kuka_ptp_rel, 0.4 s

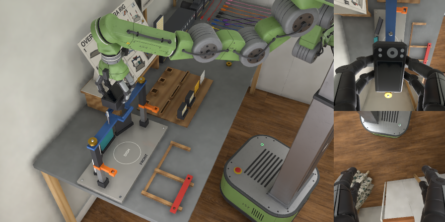R joints 89 -50 37 117 133 130 34, 84 -368 70, 0 0 -100, 98 17 0, 126, tips 18 -74 147, 18 74 147, -18 74 147, -18 -74 147. L joints 57 51 42 22 117 152 78, 404 693 342, 0 0 -100, -95 -31 0, 52, tips 18 33 146, 18 -34 146, -18 -34 146, -18 33 146. Torso joints 727. Base. Camera -270 1170 1133, 46 -50 -73, -73 -68 0

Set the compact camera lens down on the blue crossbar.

L: PTP_REL {A1 -0.07, A2 -2.02, A3 -0.32, A4 2.40, A5 0.53, A6 -1.16, A7 0.86}
L: GRIP(36.6)
